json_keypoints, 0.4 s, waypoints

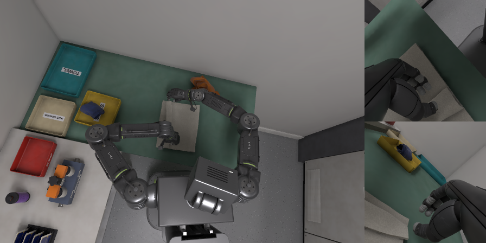R 587 46 79, 9 32 -94, 25 91 33, 19, tips 13 25 104, 17 56 105, 4 57 105, -10 57 102, -23 59 92. L 330 68 77, 4 33 -94, 13 93 33, 20, tips 13 -24 104, 17 -56 105, 3 -56 105, -10 -57 102, -23 -59 92. Base. Camera 95 131 1213, 30 -12 -95, -4 -99 11
{"right": {"points": [575.2, 7.6, 192.1, 581.7, 28.4, 72.5, 591.5, 63.9, 85.6], "thumb": [12.7, 24.5, 103.8], "index": [17.3, 55.5, 105.3], "middle": [3.6, 56.8, 105.0], "ring": [-10.2, 57.0, 102.0], "little": [-23.1, 59.1, 91.8]}, "left": {"points": [325.4, 28.1, 190.2, 333.1, 86.6, 83.8, 327.8, 49.4, 70.5], "thumb": [12.8, -24.0, 103.6], "index": [17.4, -56.5, 105.2], "middle": [3.3, -56.4, 104.8], "ring": [-10.3, -57.0, 102.2], "little": [-23.2, -58.9, 91.5]}, "base": [0.0, 0.0, 0.000]}

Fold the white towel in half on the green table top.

{"right": {"points": [568.5, -13.8, 134.7, 581.3, 26.2, 20.5, 592.3, 60.2, 41.0], "thumb": [12.8, 22.4, 104.4], "index": [17.3, 56.9, 105.0], "middle": [3.5, 56.6, 104.5], "ring": [-10.3, 57.5, 102.1], "little": [-23.1, 59.4, 91.8]}, "left": {"points": [320.8, 7.7, 135.3, 332.5, 84.9, 41.7, 326.9, 48.8, 20.7], "thumb": [12.8, -21.9, 104.9], "index": [17.9, -56.5, 105.1], "middle": [3.3, -56.7, 105.4], "ring": [-10.3, -57.4, 102.2], "little": [-23.2, -59.3, 91.5]}, "base": [0.1, 0.0, 0.000]}
